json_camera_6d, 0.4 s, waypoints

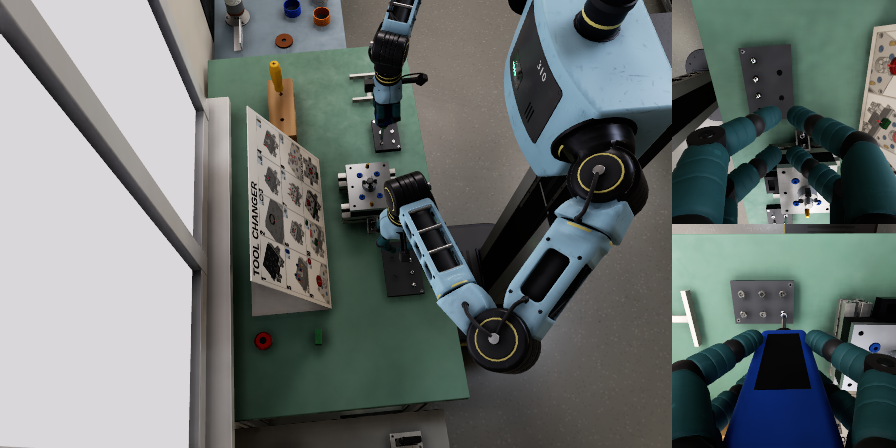R 122 -278 1328, 3 40 91, 10 91 -40, 31, tips 20 -23 129, 19 24 130, -19 26 130, -19 -25 130. L 132 37 1157, 2 42 91, -100 2 2, 3, tips 19 10 131, 19 -10 131, -19 -9 131, -19 10 131. Base. Camera 2106, -2 -41 -91
{"right": {"position": [0.122, -0.278, 1.328], "rotation": [0.995, -0.103, 0.008, 0.097, 0.910, -0.404], "gripper": 0.031, "thumb": [0.020, -0.023, 0.129], "index": [0.019, 0.024, 0.130], "middle": [-0.019, 0.026, 0.130], "ring": [-0.019, -0.025, 0.130]}, "left": {"position": [0.132, 0.037, 1.157], "rotation": [0.011, 0.909, -0.416, -1.000, 0.020, 0.016], "gripper": 0.003, "thumb": [0.019, 0.010, 0.131], "index": [0.019, -0.010, 0.131], "middle": [-0.019, -0.009, 0.131], "ring": [-0.019, 0.010, 0.131]}, "base": [0.000, 0.000, 0.000]}

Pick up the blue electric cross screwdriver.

{"right": {"position": [0.122, -0.279, 1.328], "rotation": [0.995, -0.103, 0.008, 0.097, 0.910, -0.404], "gripper": 0.016, "thumb": [0.019, 0.001, 0.118], "index": [0.019, -0.014, 0.108], "middle": [-0.019, -0.012, 0.111], "ring": [-0.019, 0.012, 0.111]}, "left": {"position": [0.132, 0.037, 1.157], "rotation": [0.011, 0.910, -0.415, -1.000, 0.020, 0.016], "gripper": 0.003, "thumb": [0.019, 0.010, 0.130], "index": [0.019, -0.009, 0.131], "middle": [-0.019, -0.009, 0.131], "ring": [-0.019, 0.010, 0.131]}, "base": [0.000, 0.000, 0.000]}
